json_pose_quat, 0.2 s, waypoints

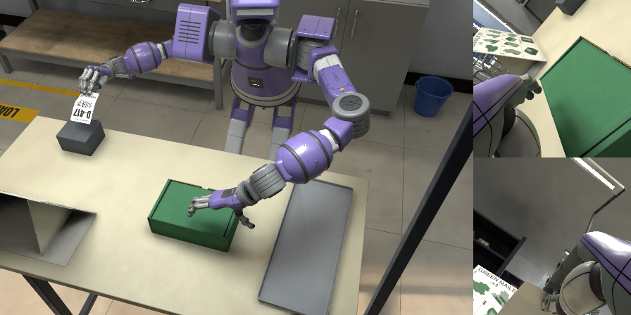R 248 -545 976, 96 0 -29, 29 0 96, 0, tips 15 41 124, 21 53 126, 4 53 125, -12 50 121. L 605 49 930, 20 -7 -98, 4 100 -6, 96, tips 15 36 107, 21 -130 107, 4 -130 108, -12 -131 105. Base. Camera 1225 287 1916, -64 -20 -74, -28 96 -2
{"right": {"position": [0.248, -0.545, 0.976], "rotation": [0.422, 0.568, 0.567, 0.422], "gripper": 0.000, "thumb": [0.015, 0.041, 0.124], "index": [0.021, 0.053, 0.126], "middle": [0.004, 0.053, 0.125], "ring": [-0.012, 0.050, 0.121]}, "left": {"position": [0.605, 0.049, 0.930], "rotation": [0.100, 0.016, 0.994, -0.033], "gripper": 0.096, "thumb": [0.015, 0.036, 0.107], "index": [0.021, -0.130, 0.107], "middle": [0.004, -0.130, 0.108], "ring": [-0.012, -0.131, 0.105]}, "base": [0.000, 0.000, 0.000]}

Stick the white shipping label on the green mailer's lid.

{"right": {"position": [0.259, -0.523, 0.986], "thumb": [0.016, 0.050, 0.121], "index": [0.020, 0.047, 0.124], "middle": [0.004, 0.051, 0.124]}, "left": {"middle": [0.004, -0.131, 0.108], "ring": [-0.013, -0.130, 0.105]}}
